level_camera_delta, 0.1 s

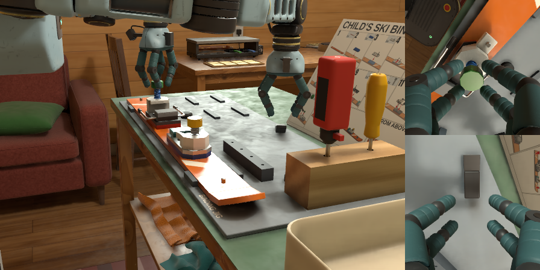R 183 245 974, 0 100 0, 99 0 -12, 38, tips 19 -27 131, 19 27 131, -19 27 131, -19 -27 131. L -114 205 1097, 0 100 0, 54 0 84, 20, tips 18 18 131, 19 -18 131, -19 -18 131, -19 18 131. Base. Camera 1140, 0 30 95, 100 0 0

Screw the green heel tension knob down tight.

R500500500i500500500m500500500r500501500 L499500500500422500490t500495500i500505500m500506500r500495500 B500500500
